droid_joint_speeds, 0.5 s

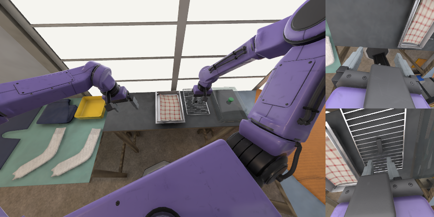R joints 153 30 -15 118 -27 -37 36, 405 -398 53, 0 0 -100, -37 -93 0, 40. L joints 116 25 67 100 98 80 -161, 460 16 157, -8 -19 -98, -37 -90 21, 94. Torso joints 710. Camera 114 -28 612, 49 -22 -84, -40 -92 0

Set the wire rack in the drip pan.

[-0.16, 0.06, 0.09, -0.21, 0.02, -0.07, -0.02, 0.58, 0.00, 0.00, 0.00, 0.00, 0.00, 0.00, 0.00, 0.00, 0.000]
